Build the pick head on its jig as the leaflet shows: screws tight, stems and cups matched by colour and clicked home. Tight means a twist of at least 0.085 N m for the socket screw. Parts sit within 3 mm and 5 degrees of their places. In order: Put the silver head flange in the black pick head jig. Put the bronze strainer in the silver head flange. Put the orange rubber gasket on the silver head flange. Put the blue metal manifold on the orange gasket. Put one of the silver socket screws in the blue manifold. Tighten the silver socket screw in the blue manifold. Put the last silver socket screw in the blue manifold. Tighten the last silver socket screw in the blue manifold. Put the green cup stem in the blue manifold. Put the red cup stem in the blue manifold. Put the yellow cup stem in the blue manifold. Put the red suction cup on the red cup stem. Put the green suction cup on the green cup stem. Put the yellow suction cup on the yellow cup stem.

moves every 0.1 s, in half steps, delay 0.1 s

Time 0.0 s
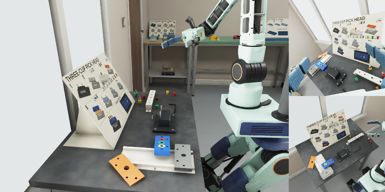C522 R535542505426522436438515577138e608475481

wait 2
R500502496501498498500
R497506490501496498500
R495510485501492496500
R495514481502490494500
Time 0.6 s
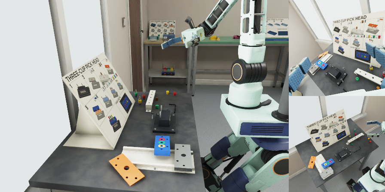C522 R535543503428523435436515576138e607475481

R493516474505488493500
R493520469506484491500
R493524465508482490500
R492528460509480489500
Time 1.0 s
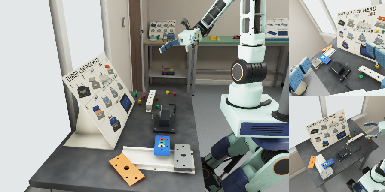C522 R533546497437529428430517569138e606475482

R495530453510476487500
R498532452512474487500
R499536450513472488500
R501536449516470487500
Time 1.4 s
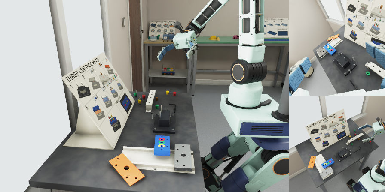C522 R532553487454540421420518556138e605475482

R502540447518468488500e481500493
R505540446520466489500
R508544443522462487500
R508544447523462490500
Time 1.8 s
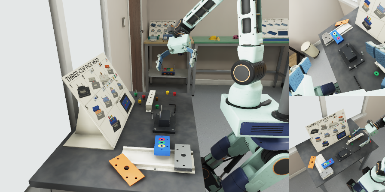C522 R533562476478554419409520537138e601475481

R509542452526462493500
R508540454526460493500e481502484
R508540454527460496500e480502481
R507540455529458499500e482500480
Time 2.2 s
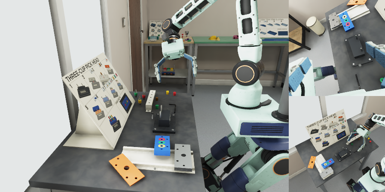C522 R535571465505569428403521513138e597476480

R505538457529456503500e484500481
R501534460528456505500e487502480
R497532460527458507500e487502478
R493528458526458510500e490500477
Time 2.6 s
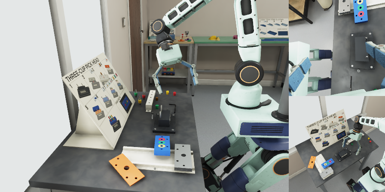C522 R535579456524583449403519485138e593476476

R492526456525456512500e492500473
R489522452524456516500e494500472
R486518449523456518500e496500473
R485514446520458519500e499500471
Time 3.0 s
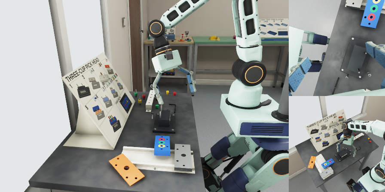C522 R533584446528593475411516457138e590476470

R482512443518458520500e499502471
R484508438515458521500e500502472
R486506434513460520500e505502472
R487502430511462522500e507502473
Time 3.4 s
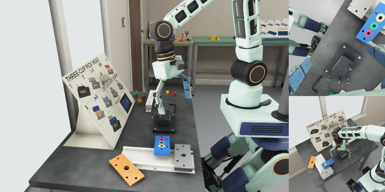C522 R530587435521598494425512435138e589477464

R491500427509462521500e508500475
R492498428507464520500e508500475
R495498427504466521500e509500478
R501496427503468519500e512500481
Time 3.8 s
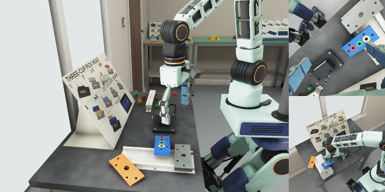C522 R527587417504600506447507415138e590477458

R504494431503470519500e512502481
R505492433502472516500e511502483
R508492437500474515500e510500485
R509494445499478513500e512500487
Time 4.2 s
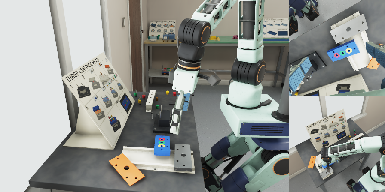C522 R528585402489599508467504406138e592478453

R511494451498480510500e511500489
R512494455499482508500
R510494465499486508500
R509496471498490506500
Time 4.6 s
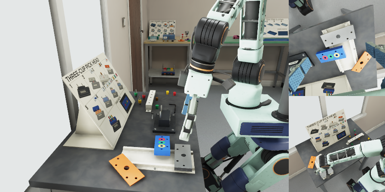C522 R530584392481598506481502402138e594478450

R506496481499492504500
R503498488
R502500494
hold
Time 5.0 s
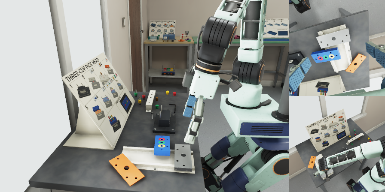C522 R531583388478598504485501401138e594478450

hold
R496526505499500502500
R492554510
R488568513
R489570511
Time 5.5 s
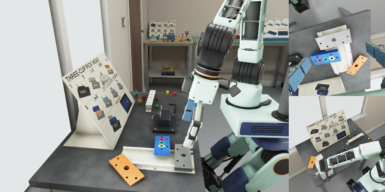C522 R531589389478597504485500401138e593479448

R494568509
R499560504
R499554502
R500546500
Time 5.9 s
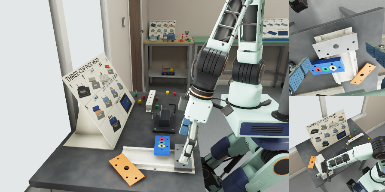C522 R529604391478597504485501401138e588481443

R500528500
R500510500
R500502500
hold
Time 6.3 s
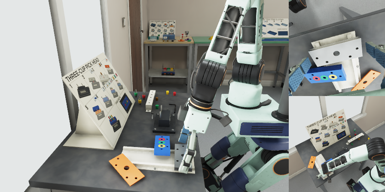C522 R529610391478597504485500401138e586483439

R500500500502502501460
R502500501502502501460
R500500500500500500460
R500500500500500500460
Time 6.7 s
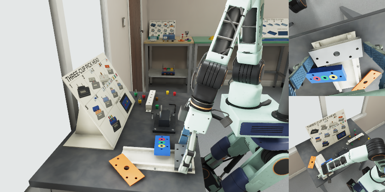C522 R529610391477597505485501401124e586483439

R500500500500500500460
R500500500500500500490
R500500500500500500490
R500500500500500500490
hold
R500494500
R500486500
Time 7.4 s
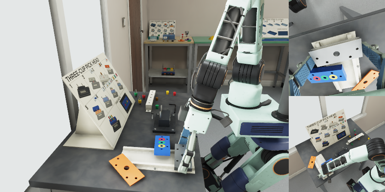C522 R529610391477597505485501401120e586483439

R500468500
R500456500
R500454500
R500466500
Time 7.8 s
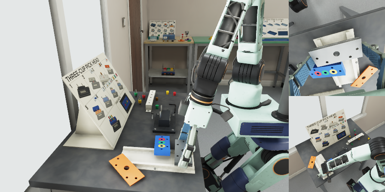C522 R529605391477597504485501401120e588482442

R500480500
hold
hold
hold
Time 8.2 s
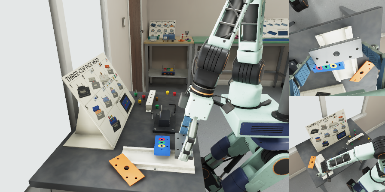C522 R529600391477597505485501401120e589481444

hold
Re490500509
Re479500515
Re478500517
Re477502519
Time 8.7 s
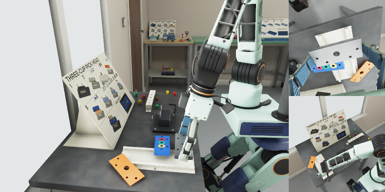C522 R529600391477597505485501401120e587481446

Re475504518
Re475504518
Re474504517
Re473506519
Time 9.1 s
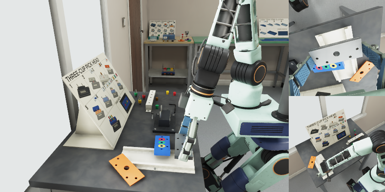C522 R529600391477597505485501401120e582481450

Re470506520
R500500500e468508521
Re465510523
Re464514524
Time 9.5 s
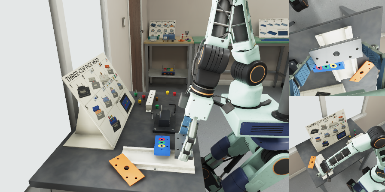C522 R529600391477597504485501401120e576483454

Re462516526
Re457518526
R499496502e456518528
R497478512e485504531
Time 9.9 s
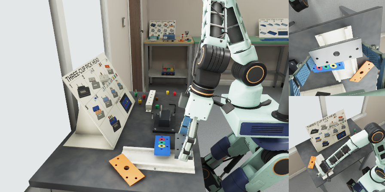C522 R529600391477597504485501401120e567486459

R497456525e523484533
R496442548e553470545
R490442572
R486462587
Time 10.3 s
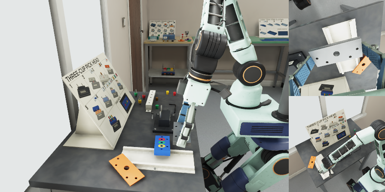C522 R528590398477597503485500401120e571483467

R486482594e573474538
R486494594503500499500
R487498585
R487500579e541492527
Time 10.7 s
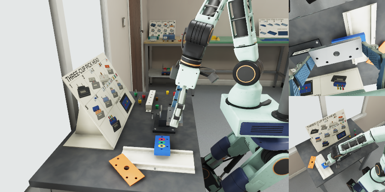C522 R525586418477597503485500401120e587477476

R488500584e521502549
R486500587501500498500
R486504594
R486512594
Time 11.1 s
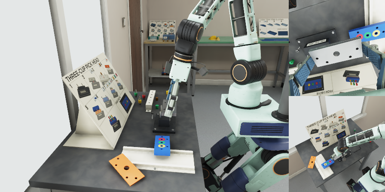C522 R522586436478597503486500401120e593477486

R487524579
R491532559
R495524533
hold
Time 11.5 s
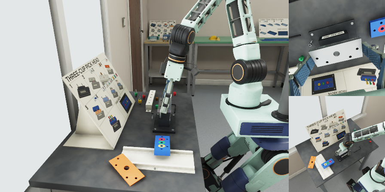C522 R520592452478598503485500401120e594480498

R500500500
hold
R500500500
R501502498
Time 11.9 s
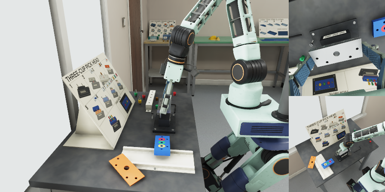C522 R520593452478597504485501401120e594480497

R501504496
R501506496
R503508499499502502500
R503508499
